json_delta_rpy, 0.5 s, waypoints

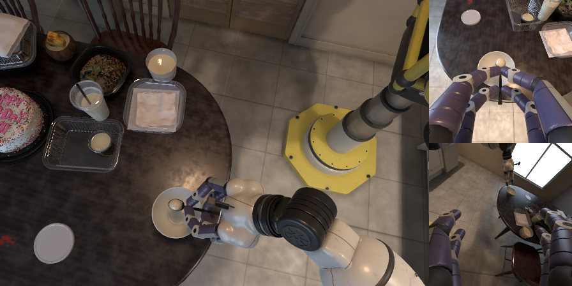R 557 54 366, -7 86 -50, 85 31 43, 202, tips 29 -117 235, 29 116 235, -29 116 235, -29 -116 235. L 537 771 149, 58 12 -80, 21 -98 0, 0, tips 29 10 233, 29 -9 233, -29 -14 234, -29 14 234. Camera 498 847 946, 10 -32 -94, -91 -42 5

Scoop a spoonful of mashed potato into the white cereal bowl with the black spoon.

{"right": {"position": {"x": 0.0, "y": 0.2, "z": -0.1}, "rotation": {"roll": -0.1, "pitch": 0.0, "yaw": 0.1}, "thumb": {"thumb_x": 0.0, "thumb_y": 0.1, "thumb_z": 0.0}, "index": {"index_x": 0.0, "index_y": -0.1, "index_z": 0.0}, "middle": {"middle_x": 0.0, "middle_y": -0.1, "middle_z": 0.0}, "ring": {"ring_x": 0.0, "ring_y": 0.1, "ring_z": 0.0}}, "left": {"position": {"x": -10.0, "y": 13.0, "z": -4.1}, "rotation": {"roll": 0.4, "pitch": 0.5, "yaw": 0.5}, "thumb": {"thumb_x": 0.0, "thumb_y": -24.5, "thumb_z": -13.6}, "index": {"index_x": 0.0, "index_y": 36.9, "index_z": -21.8}, "middle": {"middle_x": 0.0, "middle_y": 41.5, "middle_z": -23.0}, "ring": {"ring_x": 0.0, "ring_y": -41.2, "ring_z": -23.0}}}
